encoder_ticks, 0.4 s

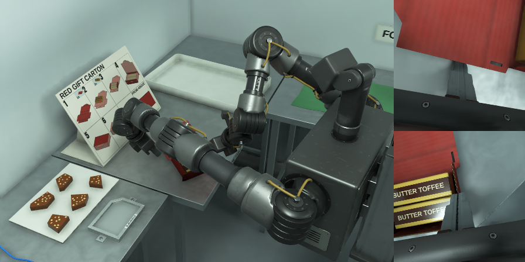R joints 125 -14 -120 122 -75 -7 65, 478 -59 58, 57 -23 -79, -40 -91 -3, 1. L joints 97 -6 -135 29 -43 72 39, 674 32 18, -21 -48 -85, -91 41 0, 0. Torso joints 622. Base. Camera -154 959 1023, 46 -66 -59, -82 -57 -1
3470,1891,686,3439,1199,1968,2785,1,3150,1981,508,2377,1555,2867,2497,0,622,0,0,2048

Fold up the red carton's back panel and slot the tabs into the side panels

3454,1954,697,3415,1237,1992,2699,0,3165,1994,549,2421,1517,2825,2482,0,622,0,0,2048
